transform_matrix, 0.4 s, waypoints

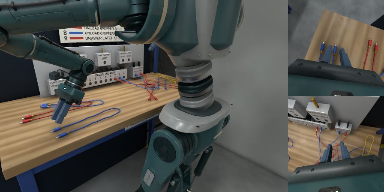R 488 -275 236, 51 25 -82, 44 -90 0, 26. L 283 383 48, -9 58 -81, 99 11 -3, 26. Base. Camera -289 499 345, 68 -63 -38, -67 -74 3
right matrix: 0.739 0.441 0.509 0.488 0.363 -0.898 0.250 -0.275 0.567 0.000 -0.824 0.236; gripper: 0.026
left matrix: -0.069 0.994 -0.086 0.283 0.806 0.106 0.583 0.383 0.588 -0.029 -0.808 0.048; gripper: 0.026
base: 0.000 0.000 0.000

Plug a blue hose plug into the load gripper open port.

left matrix: -0.073 0.994 -0.087 0.283 0.816 0.109 0.568 0.384 0.573 -0.029 -0.819 0.013
